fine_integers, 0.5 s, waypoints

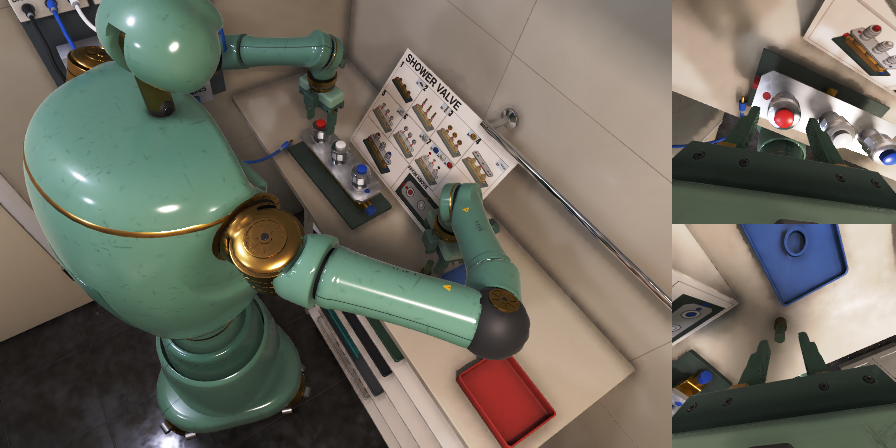R 418 -353 899, 0 -1 -100, -50 -86 1, 40. L 491 97 939, 0 0 -100, 0 -100 0, 64. Base. Camera -110 -510 1762, 42 36 -84, 71 -70 6
41811,-35313,89871,30256,-8184,-15,4006,49074,9682,93925,-31411,21,-18,6392,0,0,0

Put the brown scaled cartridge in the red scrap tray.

42153,-34768,87702,30291,-8184,18,4006,49082,9707,96735,-31394,5,25,6392,-18,-7,3
